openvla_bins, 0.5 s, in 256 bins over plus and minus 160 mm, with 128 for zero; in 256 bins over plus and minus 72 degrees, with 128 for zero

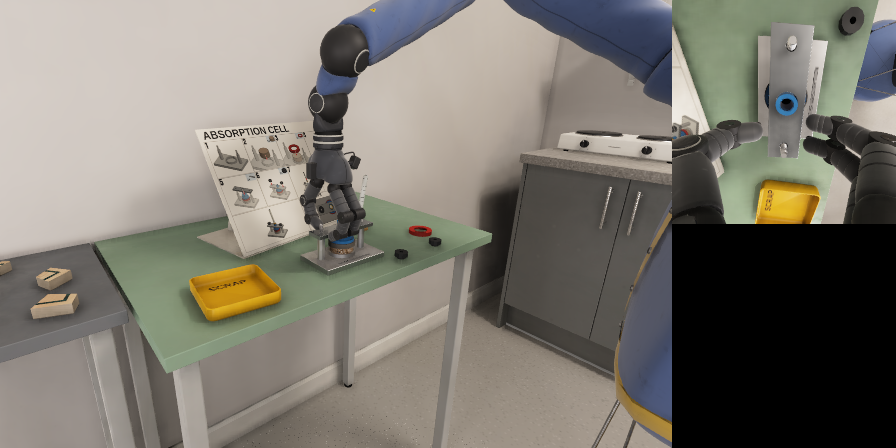R -16 18 839, -1 95 32, 63 26 -73, 49, tips 0 -37 160, 15 35 162, -15 35 162. Base. Camera 359, 1 -94 -33

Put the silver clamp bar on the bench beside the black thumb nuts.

129 130 129 128 128 128 34 128 140 124 128 118 124 128 117 124 128 128 128
